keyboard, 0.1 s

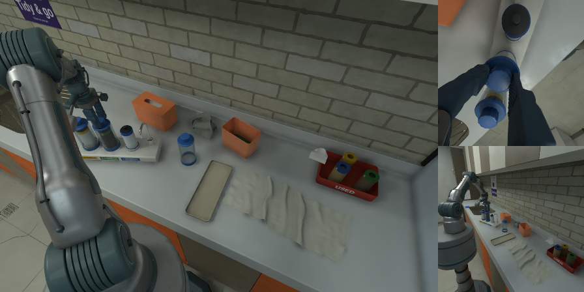R -507 695 708, 1 100 0, -3 0 -100, 40. Base. Camera 901, 1 76 65, 100 -1 0

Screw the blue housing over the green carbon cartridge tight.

> a2 e6 x9
